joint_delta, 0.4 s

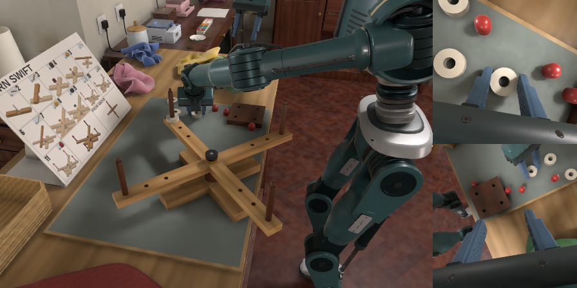R joints 80 67 -74 117 102 -70 152, 423 -192 251, 13 48 -87, 97 -23 1, 54. L joints 76 6 -110 56 -71 38 -36, 557 -63 25, 13 -49 -86, -97 -25 0, 36. Torso joints 479. Base. Camera 272 927 645, 17 -79 -59, -98 -21 0

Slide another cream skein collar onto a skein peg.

L511507499516498502510464 B500500500
